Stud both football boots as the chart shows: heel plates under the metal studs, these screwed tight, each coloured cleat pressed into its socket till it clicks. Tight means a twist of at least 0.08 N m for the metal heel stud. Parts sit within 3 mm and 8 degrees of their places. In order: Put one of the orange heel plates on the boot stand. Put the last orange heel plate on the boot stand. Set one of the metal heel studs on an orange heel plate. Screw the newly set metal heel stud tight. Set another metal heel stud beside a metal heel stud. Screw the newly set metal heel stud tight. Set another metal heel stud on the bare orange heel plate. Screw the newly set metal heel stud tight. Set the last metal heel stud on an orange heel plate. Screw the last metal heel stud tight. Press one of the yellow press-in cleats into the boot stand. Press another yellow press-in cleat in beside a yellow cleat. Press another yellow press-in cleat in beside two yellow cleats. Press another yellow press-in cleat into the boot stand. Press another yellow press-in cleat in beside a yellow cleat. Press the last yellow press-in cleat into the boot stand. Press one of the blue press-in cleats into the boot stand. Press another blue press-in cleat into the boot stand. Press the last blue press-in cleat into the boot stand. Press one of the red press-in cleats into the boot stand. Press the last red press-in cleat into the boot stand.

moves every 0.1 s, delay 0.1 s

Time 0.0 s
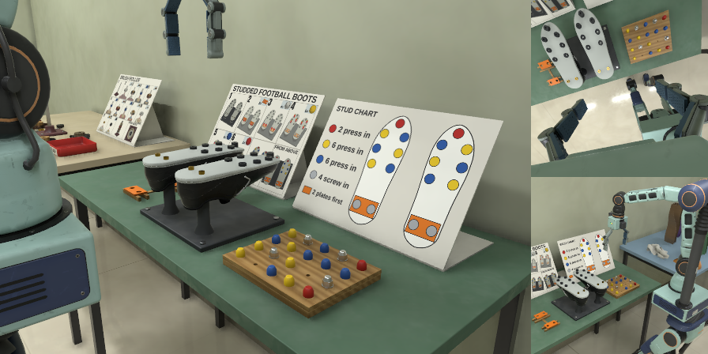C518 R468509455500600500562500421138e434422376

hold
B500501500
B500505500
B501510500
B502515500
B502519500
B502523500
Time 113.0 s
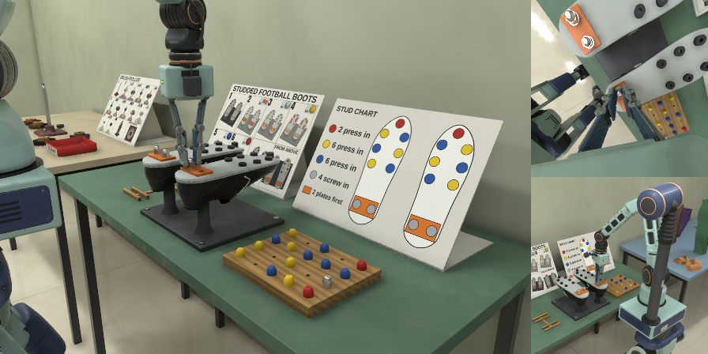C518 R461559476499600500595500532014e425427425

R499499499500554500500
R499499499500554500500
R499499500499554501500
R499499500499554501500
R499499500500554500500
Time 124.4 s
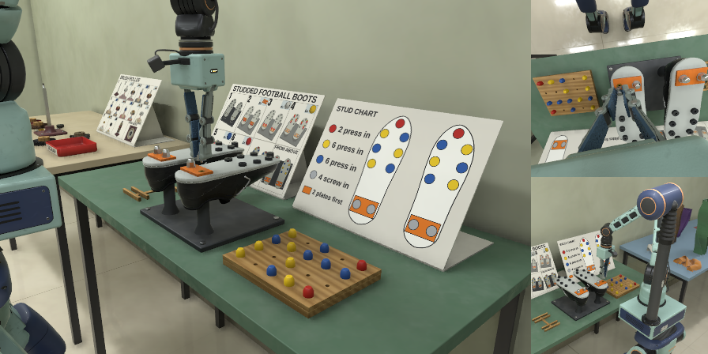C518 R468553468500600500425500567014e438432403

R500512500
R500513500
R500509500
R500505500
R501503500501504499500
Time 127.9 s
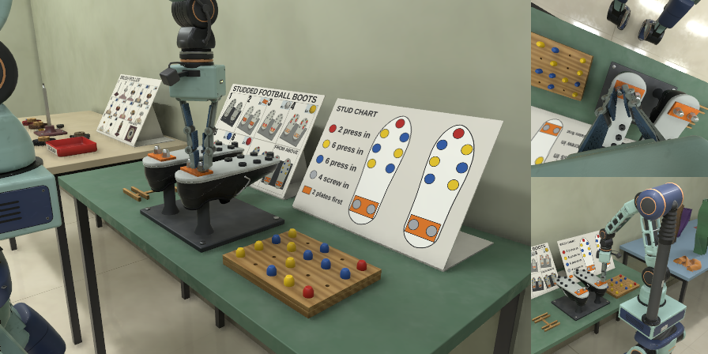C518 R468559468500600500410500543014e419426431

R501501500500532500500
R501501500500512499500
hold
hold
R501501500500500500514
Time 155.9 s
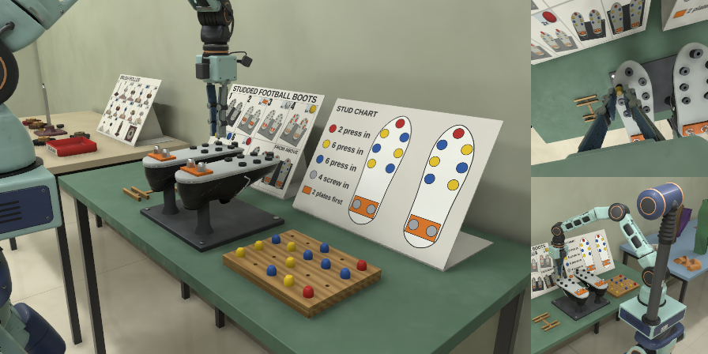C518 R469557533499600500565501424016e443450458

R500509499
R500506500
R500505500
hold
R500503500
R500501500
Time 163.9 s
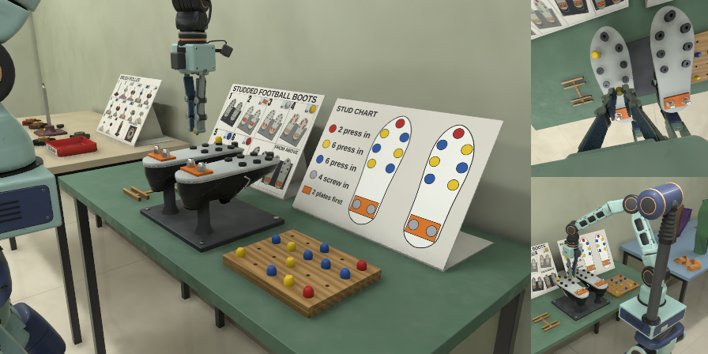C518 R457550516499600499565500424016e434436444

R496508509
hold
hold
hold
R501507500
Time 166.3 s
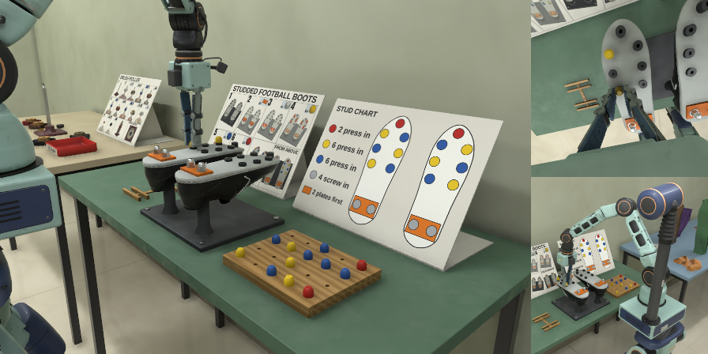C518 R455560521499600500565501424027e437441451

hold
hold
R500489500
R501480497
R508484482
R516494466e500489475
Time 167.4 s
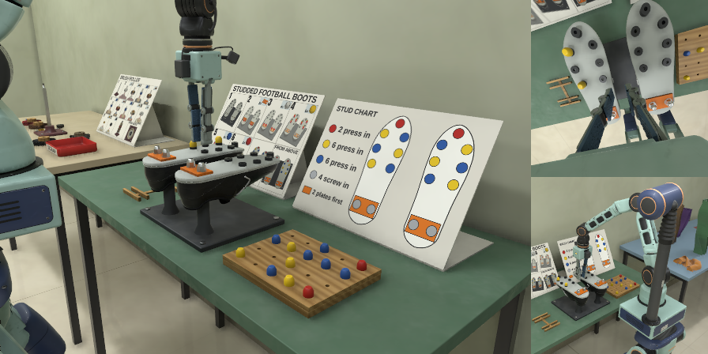C518 R466553495499600501565501424027e432430431

R520497450
R520498451
R520499452
R520503452
R518509452
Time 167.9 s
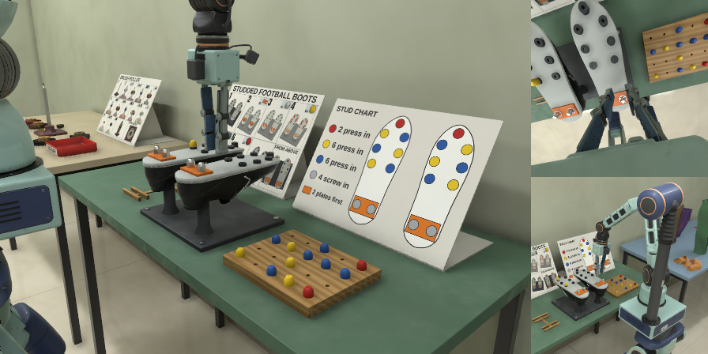C518 R477552468499600501565501424027e428427420

R517518456
R515528459e519507488
R513536467e527512490
R512542474
R509545481
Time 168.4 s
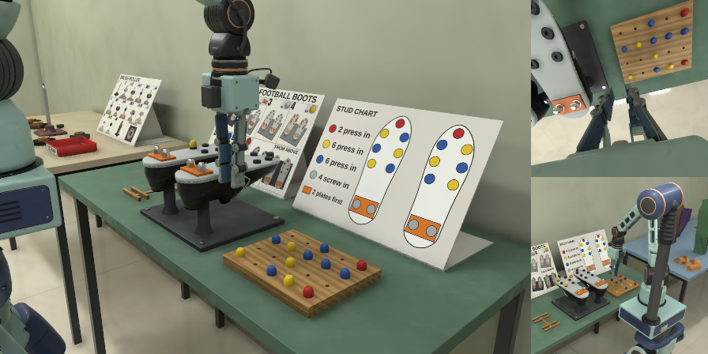C518 R485564448499600501565501424027e436430414

R506544486
R503536492
R502526497
R500516500
R500508500
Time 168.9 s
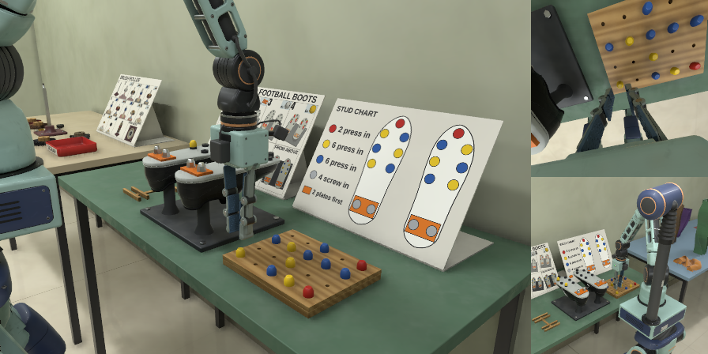C518 R488585441499600500565501424027e452440416

R500503500
hold
hold
R500508500
R501516500
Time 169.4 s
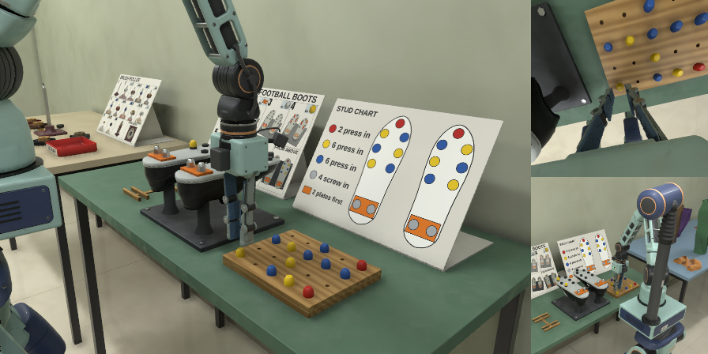C518 R488587442499600500565501424027e454442417

R501516500
R500511500
R500505500
hold
hold
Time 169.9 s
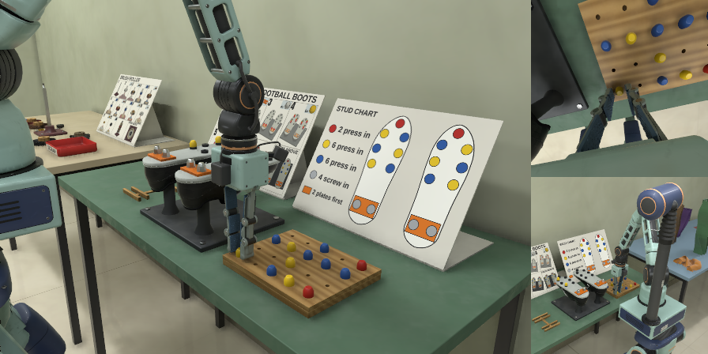C518 R488593441499600500565501424027e457445419

R500500500
R500500500500500500473
hold
hold
hold
hold
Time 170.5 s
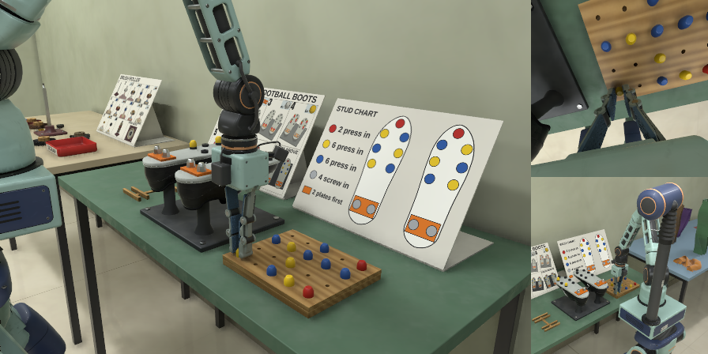C518 R489593441499600500565501424016e457445419

hold
hold
hold
R500493500
R500484500
R500474502
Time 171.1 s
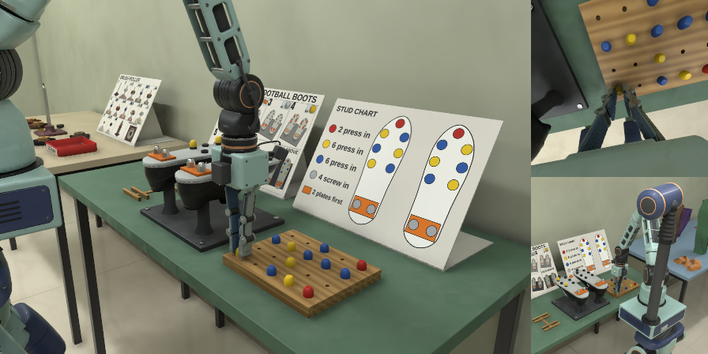C518 R489591442500600500565501424016e455443418

R499465505
R498457511
R496454516
R496455522
R496457527
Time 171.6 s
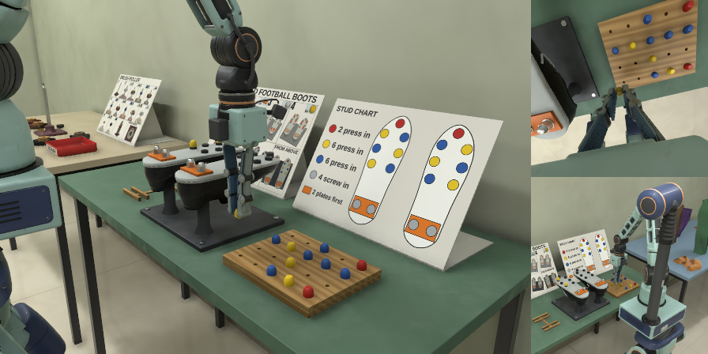C518 R488572446500600500565500424016e442433416

R495461532
R492466536
R490475542
R489483546e500501511
R489492548e507505513
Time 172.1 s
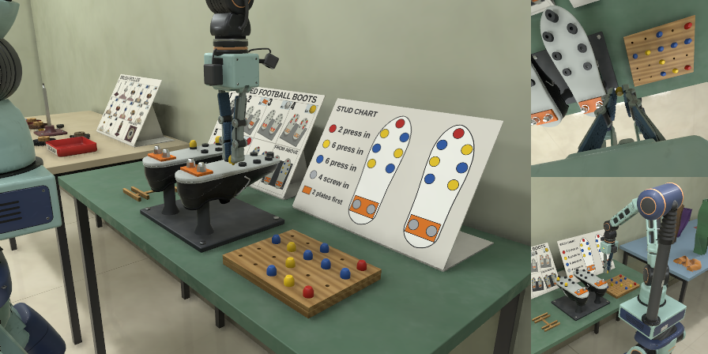C518 R484552464500600500565500424016e431428420

R490496549e511507518
R490499550e512509521
R489500550
R488501550
R488501549
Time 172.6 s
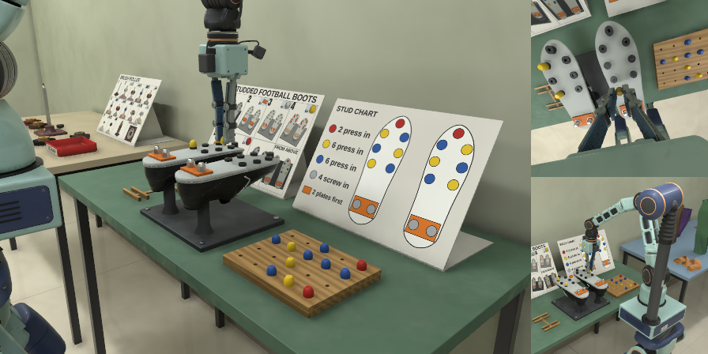C518 R477550491499600500565500424016e436432430

R488503548
R490506543
R493509531
R496511518
R499507508
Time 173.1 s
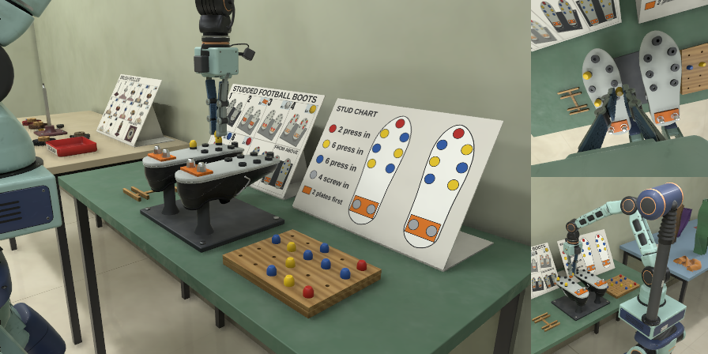C518 R471553516499600499565500424016e441441446

hold
hold
hold
R500505500
R501511501
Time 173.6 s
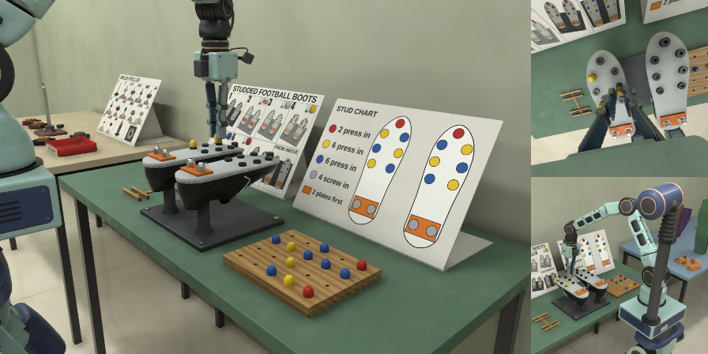C518 R471554517499600500565501424016e442441446

R502513501
R501511501
R500507500
R500506501
hold
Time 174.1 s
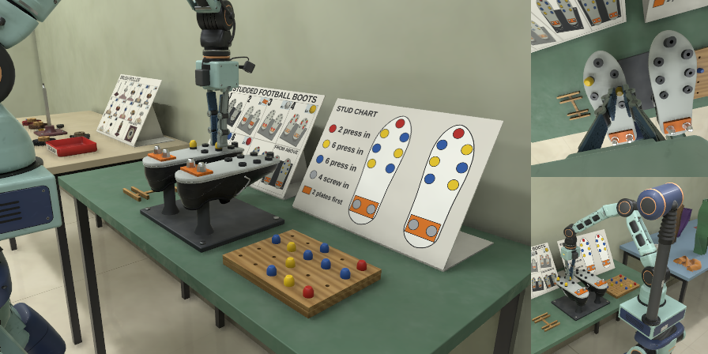C518 R471559517499600500565501424016e443443448

hold
R501502501
R501501501
R501500501
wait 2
R501500501500500500515
R501500501500500500511
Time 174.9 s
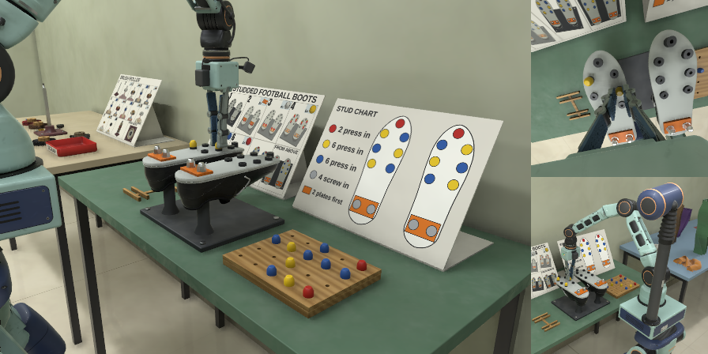C518 R471559517499600500565501424016e443443448

hold
R499500500
hold
hold
hold
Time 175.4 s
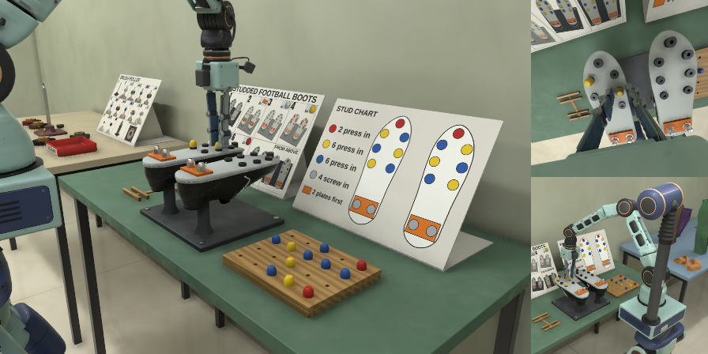C518 R471559517499600500565501424027e443443448

R499489500
R501480497
R510484482
R521496466e504492477
R526499457e505492473
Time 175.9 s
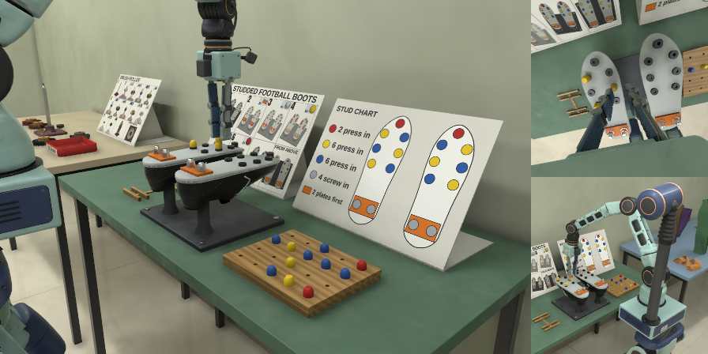C518 R476554510499600500565500424027e442440442

R527498454e502492473
R527497453e501492474
R528497453
R528498454
R527500454
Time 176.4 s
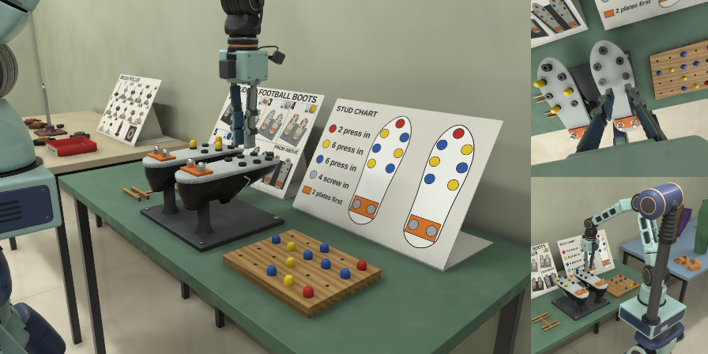C518 R490552487499600501565501424027e443436430

R526505455
R526512455
R525521458
R524528461
R521534464
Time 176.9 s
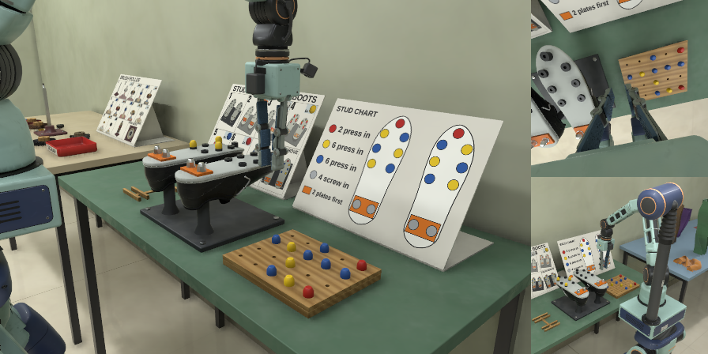C518 R505561461499600500565501424027e450439419

R519538466
R516541472e524521489
R512541480
R507535488500500499500
R502526495
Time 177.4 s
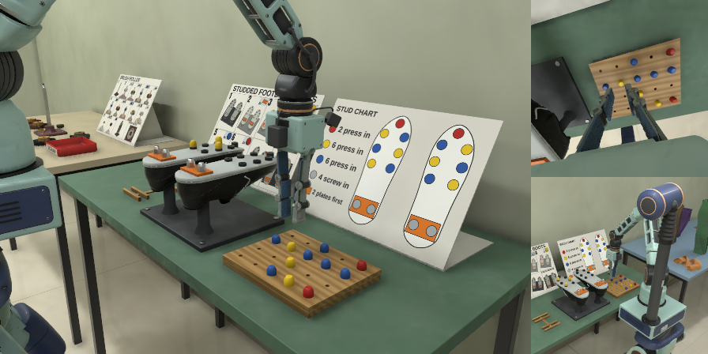C518 R513582448498600500565501424027e462450414

R499515499
R499508500
R500503500
hold
hold
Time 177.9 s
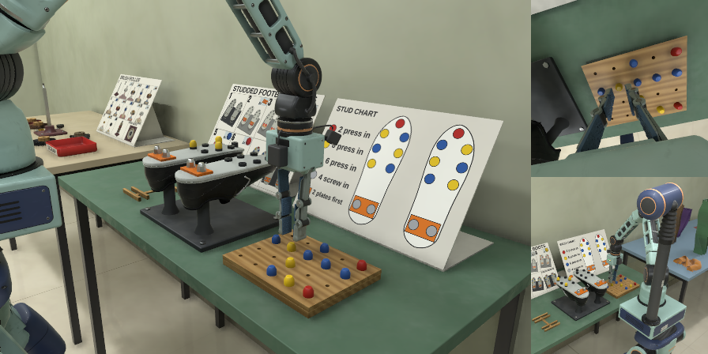C518 R513587447499600500565501424027e464452415

R500509500
R500517501
R500516501
R500510501
R500505500
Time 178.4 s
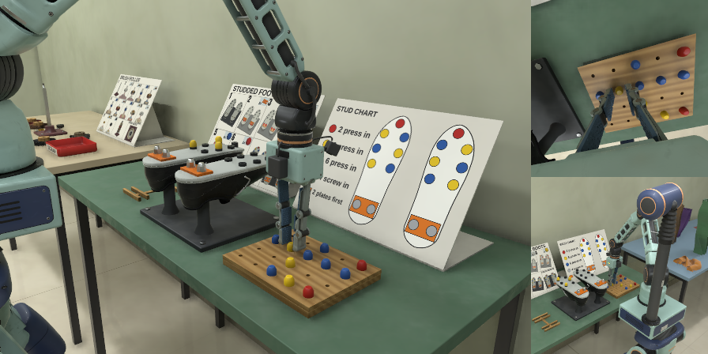C518 R513593447499600500565501424027e466455417

hold
hold
hold
R500500500500500500473
hold
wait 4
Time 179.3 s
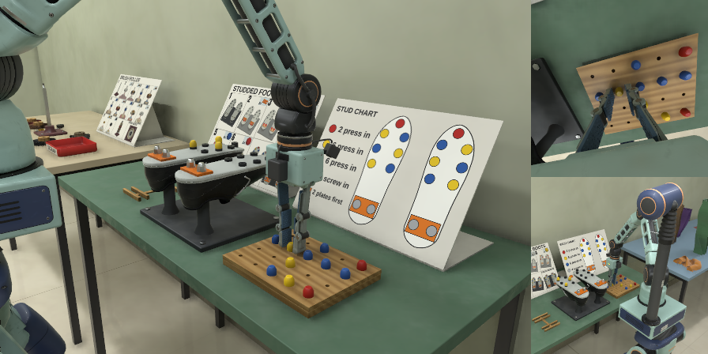C518 R513593447499600500565501424019e467456417

hold
hold
hold
hold
R499492500
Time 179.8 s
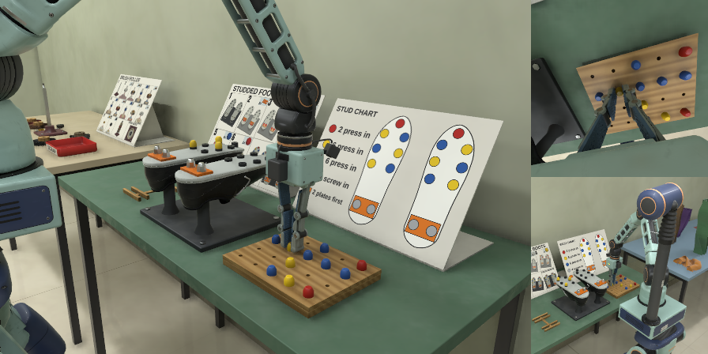C518 R513593447499600500565501424016e467456417

R499484501
R498474503
R496467507
R491461515
R487460521
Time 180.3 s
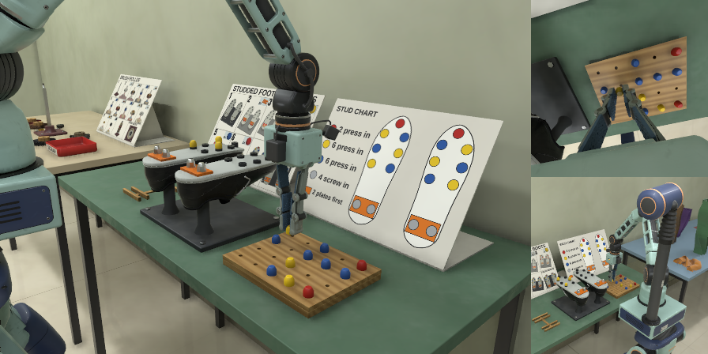C518 R512581450500600500565500424016e459446416

R486459527
R487461530
R487464532
R485466535e485490508
R482472538
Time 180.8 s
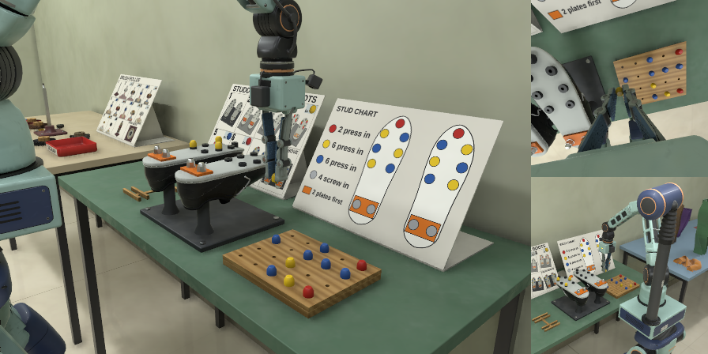C518 R504559466500600500565500424016e447437421

R480478540
R478486543
R478492545
R478499544
R479504541
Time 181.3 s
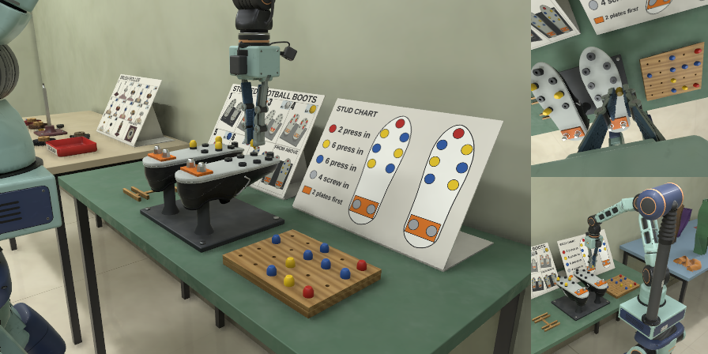C518 R493550486499600500565500424016e444436429

R484509530
R491510517
R497507506
R499503501
hold
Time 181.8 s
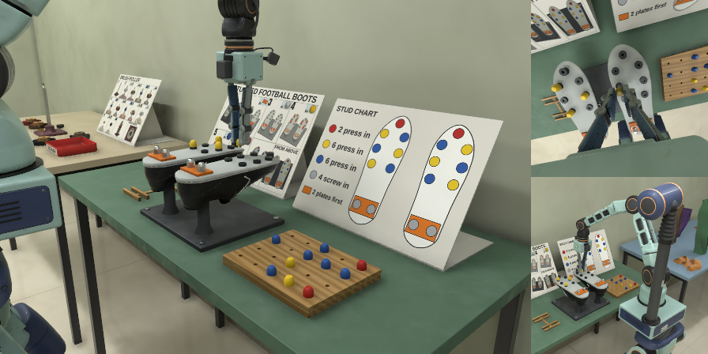C518 R486554500499600500565500424016e444439437

hold
R501506501
R501512502
R500513501
R499510500
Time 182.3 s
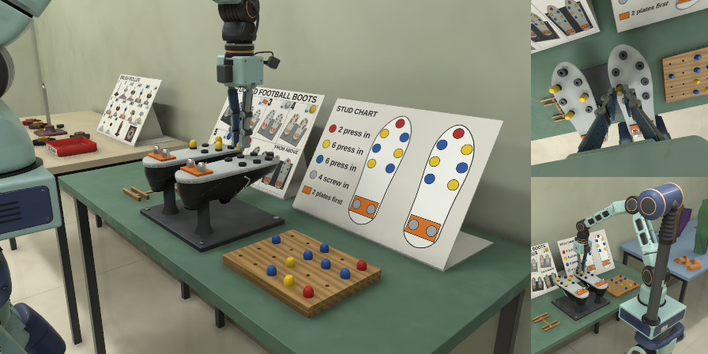C518 R486556500499600500565501424016e446440438

R500507499
R500506500
R500504500
hold
R500502500
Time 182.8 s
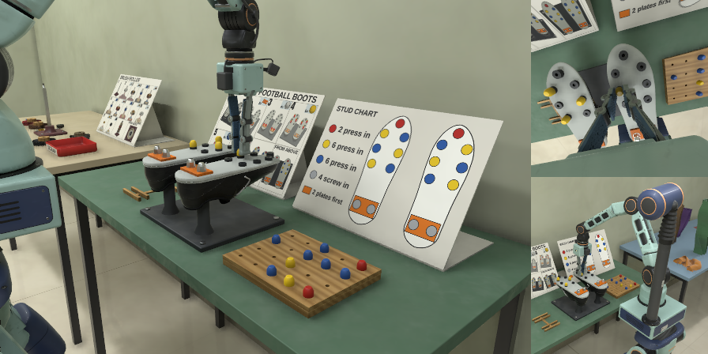C518 R486559500500600500565500424016e446441438

R500500500
hold
hold
R500499501500500500515
R500499501500500500511
hold
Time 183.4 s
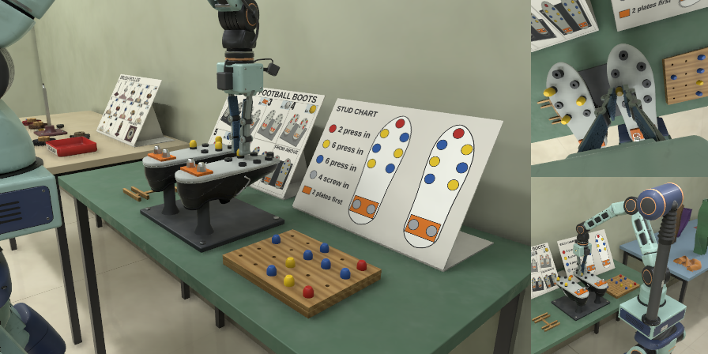C518 R486559500499600500565500424019e446441438

R500500499
hold
hold
hold
R500489500
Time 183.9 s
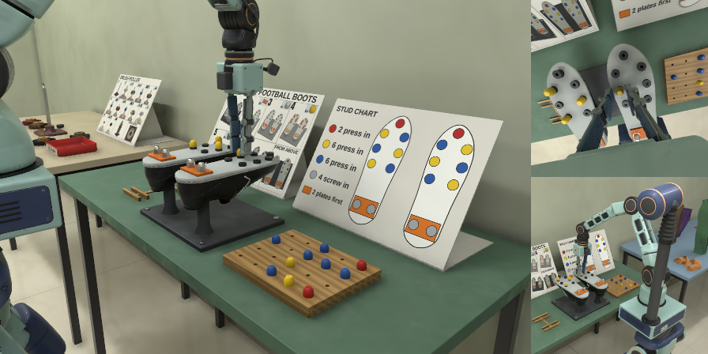C518 R486559500499600500565501424027e446441438

R501480496
R507484480e496491483
R514493464
R519497452
R519498450
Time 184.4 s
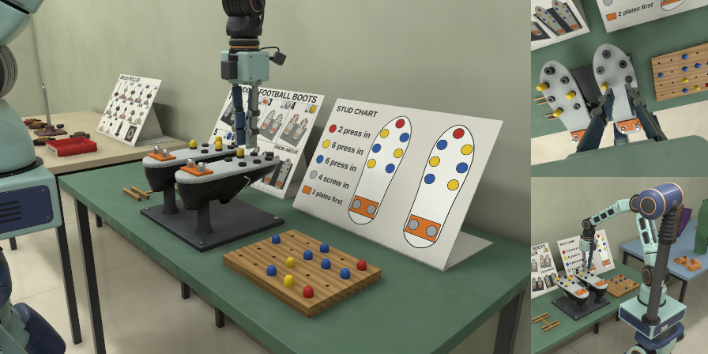C518 R490553489500600500565500424027e444437432

R519502449
R519508448
R518515450
R517519451
R515523454
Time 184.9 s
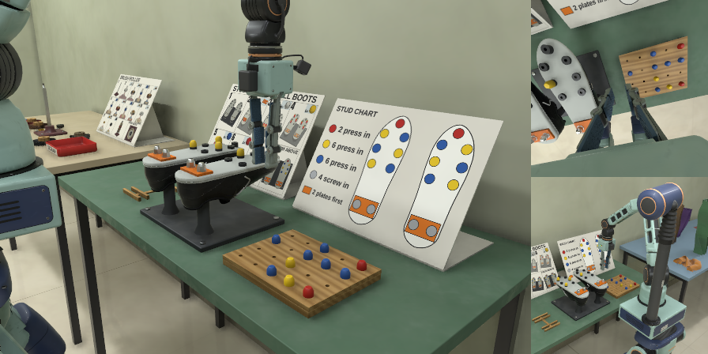C518 R502558459499600501565501424027e445435417

R514526455e514509481
R514529456
R514531459
R513535466
R512539473
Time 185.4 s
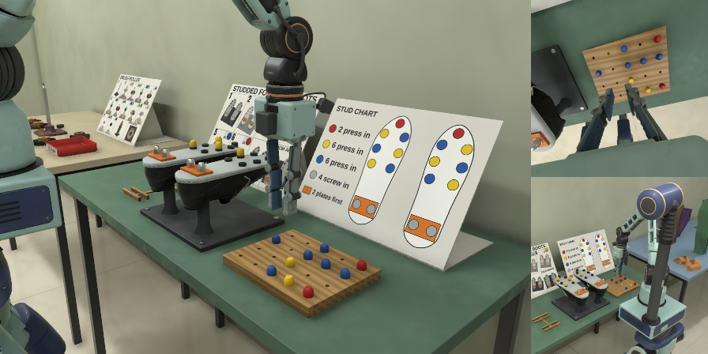C518 R509573437499600500565501424027e452441409

R508533484
R503525493
R500515498
R499508500
hold
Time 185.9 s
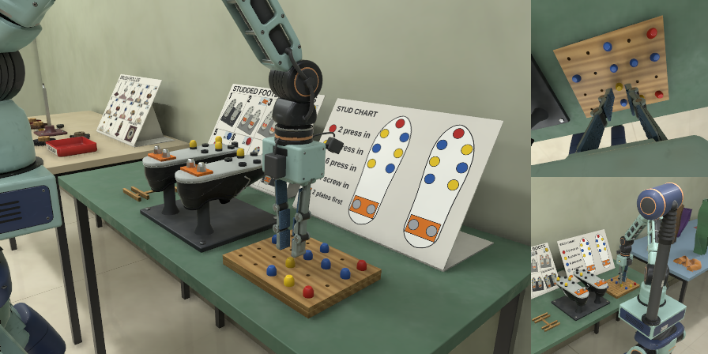C518 R512587431499600500565501424027e462449407

hold
hold
R500508501
R501516501
R501517501
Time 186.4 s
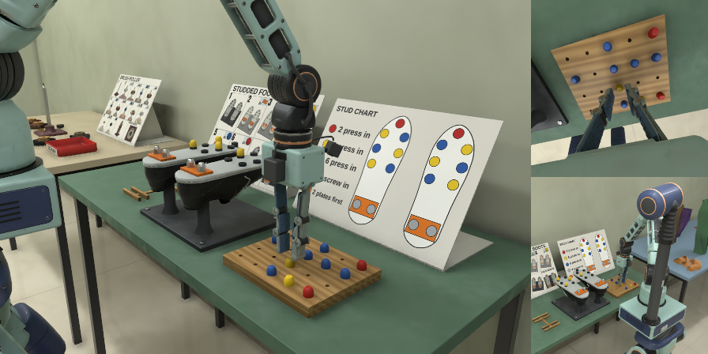C518 R512591432499600500565501424027e464452408

R500511501
hold
R500501500
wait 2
R500500500500500500473
hold
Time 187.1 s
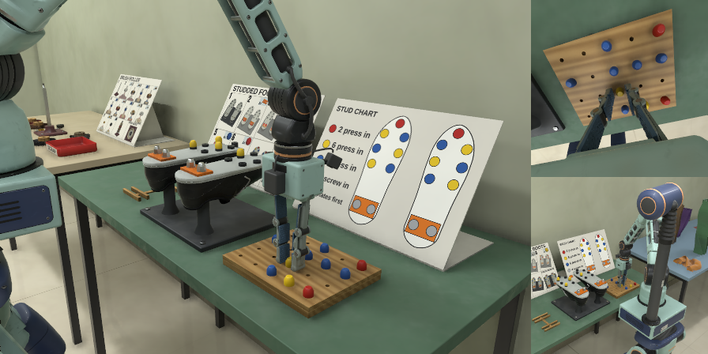C518 R512594432499600500565501424027e465453409

hold
hold
hold
hold
hold
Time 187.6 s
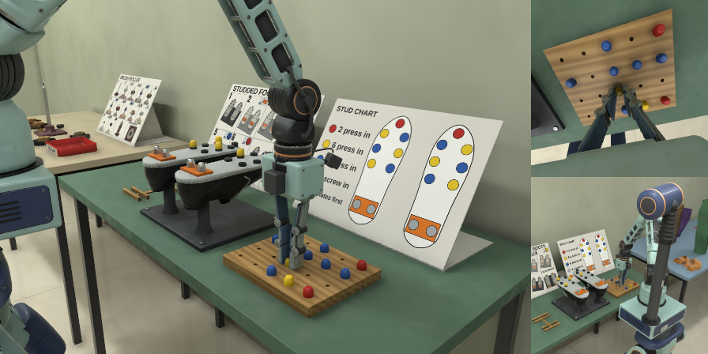C518 R512594432499600500565501424016e465453409

hold
R501492500
R500483501
R498472504
R497465510
R496462522
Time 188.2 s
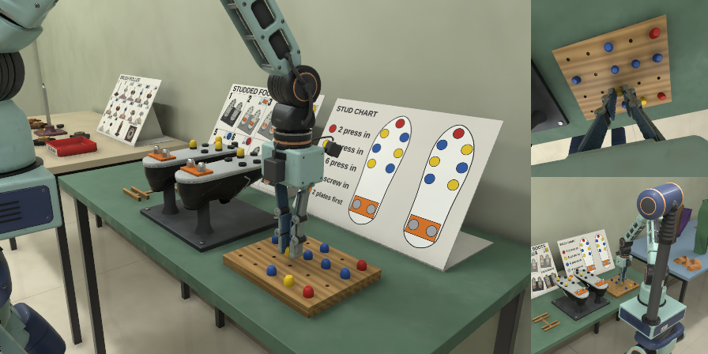C518 R512587433500600500565500424016e461449408

R495463533
R496466539e486488513
R496467543e489491513
R495468544
R494469544
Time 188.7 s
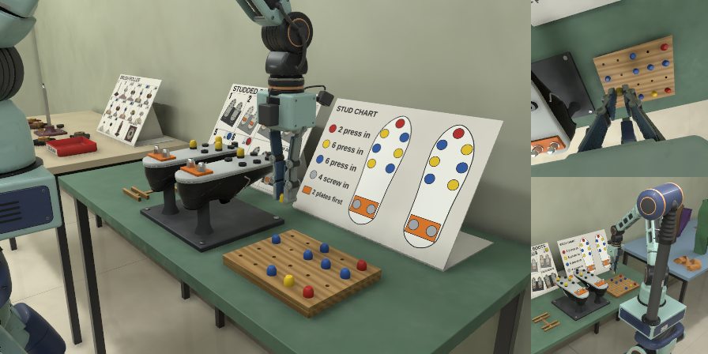C518 R509567450500600500565500424016e452441414

R493472544
R493473546
R493477548
R493483550
R493494549
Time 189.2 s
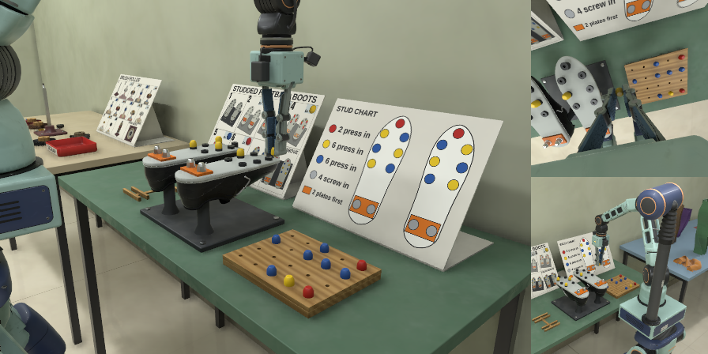C518 R504550478499600500565500424016e448439427

R493503546
R495511533
R498514517
R500510506
hold
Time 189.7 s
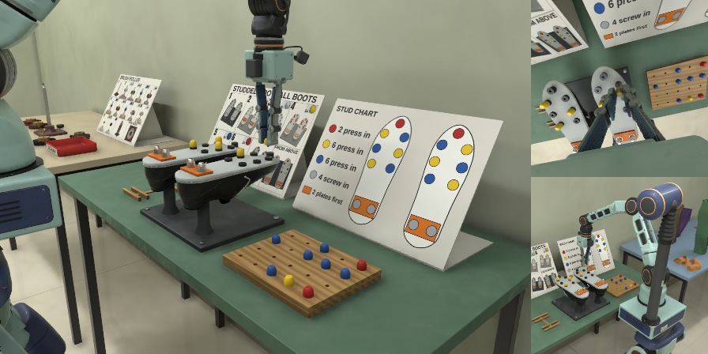C518 R501554496499600500565500424016e452444436

hold
hold
R500506500
R501513501
R501514501
